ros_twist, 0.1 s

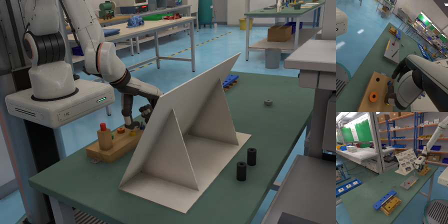R 432 57 36, 0 0 -100, 17 99 0, 11, tips 25 43 154, 25 90 157, 9 62 105, -14 57 94, -30 55 85. Base. Camera 1080 -646 465, -57 73 -37, 81 59 -7

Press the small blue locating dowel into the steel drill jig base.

twist: {linear: {x: 0.000, y: 0.000, z: 0.000}, angular: {x: 0.00, y: 0.00, z: 0.00}}
gripper: {position: 0.006}
thumb: {thumb_x: 0.000, thumb_y: 0.025, thumb_z: 0.000}
index: {index_x: 0.005, index_y: -0.022, index_z: 0.001}
middle: {middle_x: 0.000, middle_y: 0.000, middle_z: 0.000}
ring: {ring_x: 0.000, ring_y: 0.000, ring_z: 0.000}
little: {little_x: 0.000, little_y: 0.000, little_z: 0.000}
cmd_vel: {linear: {x: 0.000, y: 0.000}, angular: {z: 0.00}}
